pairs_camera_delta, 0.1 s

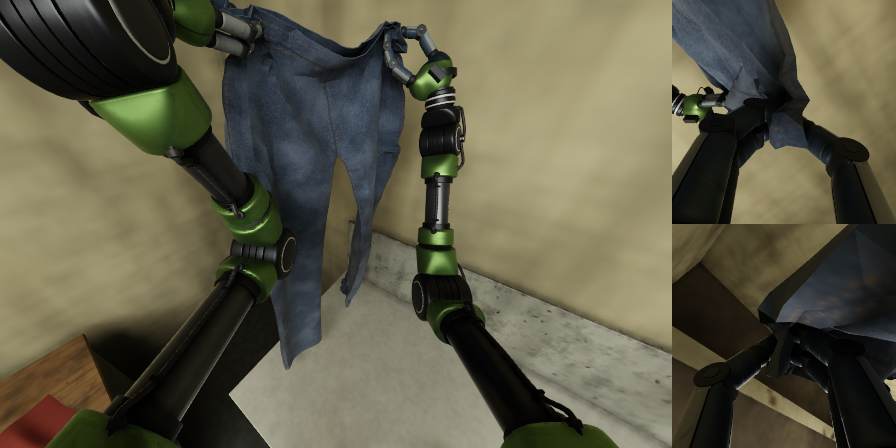R 113 -379 458, -74 -66 -10, -65 69 32, 0, tips 0 -8 145, 12 4 147, -12 4 146. L -130 -286 322, 37 -47 80, -66 -74 -12, 0, tips 0 5 145, 12 -7 147, -12 -7 148. Base. Head 0 36. Camera 1021, 0 -81 -58

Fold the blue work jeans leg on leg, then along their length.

R: position x=-3 y=-5 z=+4 rotation rx=+3.8 ry=+7.1 rz=-6.0 thumb thumb_x=+0 thumb_y=+26 thumb_z=-16 index index_x=+0 index_y=-22 index_z=-12 middle middle_x=+0 middle_y=-19 middle_z=-11 | L: position x=+2 y=+4 z=-6 rotation rx=-0.8 ry=-1.8 rz=-2.5 thumb thumb_x=+0 thumb_y=-26 thumb_z=-16 index index_x=+0 index_y=+23 index_z=-12 middle middle_x=+0 middle_y=+23 middle_z=-12 | base forward=+0 left=+0 turn_left=+0.0 | head pan=+0.0 tilt=+0.2
